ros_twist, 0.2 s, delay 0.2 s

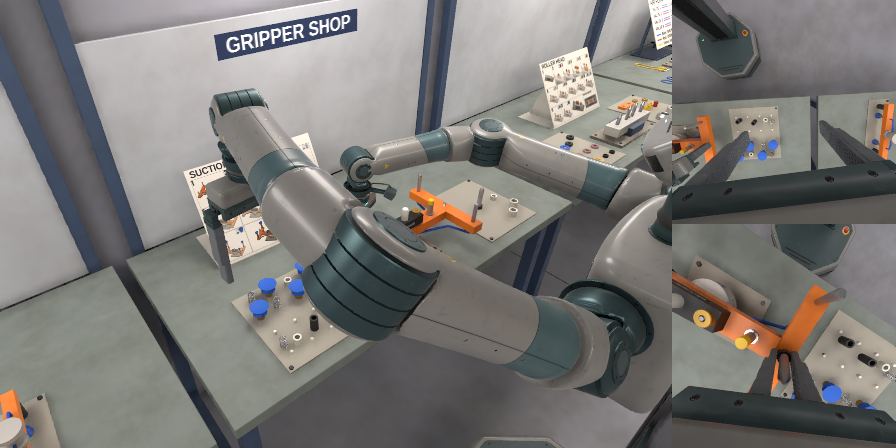R 664 103 110, 0 0 -100, -30 95 0, 25. L 544 472 375, 0 0 -100, 0 100 0, 128. Base. Camera 9 785 887, 59 -55 -59, -69 -73 -2

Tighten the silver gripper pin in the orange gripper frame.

right_twist: {linear: {x: 0.000, y: -0.003, z: 0.000}, angular: {x: 0.03, y: -0.03, z: -2.10}}
right_gripper: {position: 0.000}
left_twist: {linear: {x: 0.000, y: 0.000, z: 0.000}, angular: {x: 0.00, y: 0.00, z: 0.00}}
left_gripper: {position: 0.128}
cmd_vel: {linear: {x: 0.000, y: 0.000}, angular: {z: 0.00}}
